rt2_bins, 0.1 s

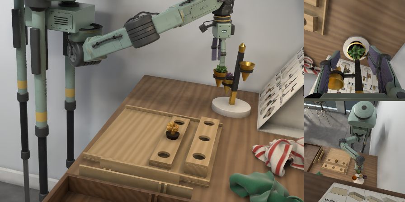R 754 74 217, 10 3 -99, -30 95 0, 69. Base. Camera 771 -1388 619, -17 91 -39, 97 22 9

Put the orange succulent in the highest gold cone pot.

0 122 115 132 128 128 119 108 128 128 128
